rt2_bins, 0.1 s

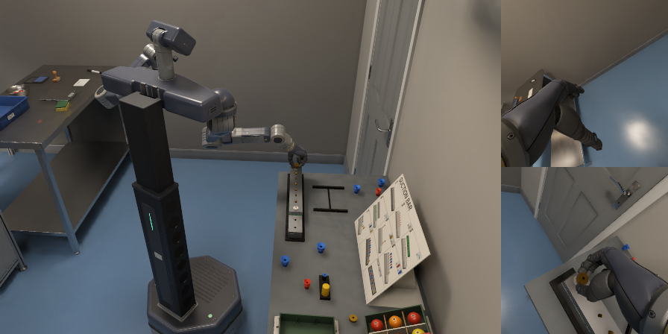R 461 -342 932, 0 1 -100, 85 -52 0, 17, tips 15 31 124, 24 64 125, 6 62 125, -10 41 62, -21 40 56. L 425 451 1184, 0 -1 -100, -82 -57 0, 96, tips 15 12 123, 21 -106 124, 4 -106 125, -13 -107 122, -28 -104 102. Base. Camera -975 -1102 2023, 67 48 -56, 57 -82 -2

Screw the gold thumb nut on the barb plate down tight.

0 127 128 128 128 129 95 250 128 128 128 128 128 128 128 128 128 128 128 127 128 128 128 128 128 128 128 128 128 0 128 128 128 128 128 128 128 128 128 128 128 128 128 128 128 128 128 128
